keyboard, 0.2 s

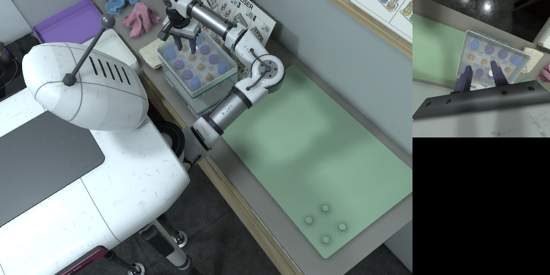R -184 928 892, -1 100 1, -92 -2 40, 42. Base. Camera 1261, -11 86 50, 99 12 0

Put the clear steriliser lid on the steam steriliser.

esc
